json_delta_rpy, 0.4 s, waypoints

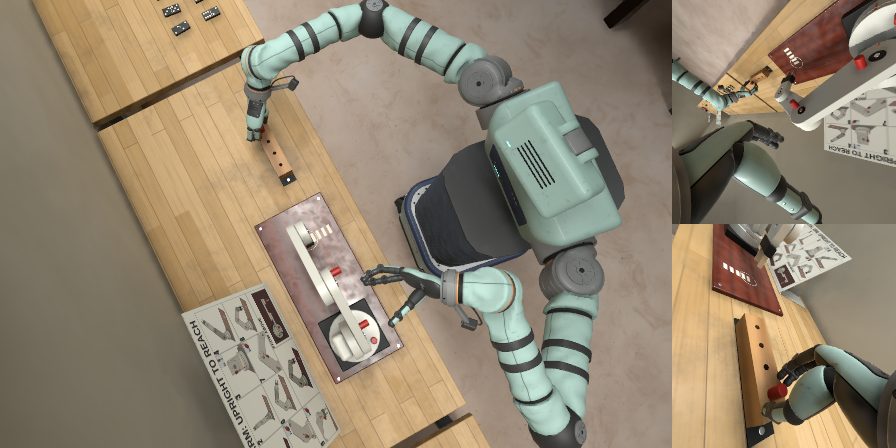R 628 -375 856, 0 0 -100, 66 75 0, 33, tips 13 17 105, 18 62 105, 4 62 105. L 517 134 1176, 99 15 0, -13 84 53, 81, tips 13 11 103, 18 -89 104, 3 -90 105. Base. Camera 591 94 2055, -5 -14 -99, -94 34 0

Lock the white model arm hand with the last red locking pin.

{"right": {"position": {"x": 0.0, "y": -1.3, "z": 0.1}, "grip": 0.26, "thumb": {"thumb_x": 0.0, "thumb_y": 7.5, "thumb_z": -0.3}, "index": {"index_x": 0.0, "index_y": -5.6, "index_z": 0.0}, "middle": {"middle_x": 0.0, "middle_y": -4.9, "middle_z": 0.5}}, "left": {"position": {"x": 0.2, "y": 0.0, "z": -0.1}, "thumb": {"thumb_x": -0.9, "thumb_y": -0.4, "thumb_z": 0.2}, "index": {"index_x": -0.4, "index_y": 0.6, "index_z": 0.2}, "middle": {"middle_x": 0.0, "middle_y": -0.2, "middle_z": 0.0}}, "base": {"forward": 0.1, "left": 0.6, "turn_left": 0.0}}
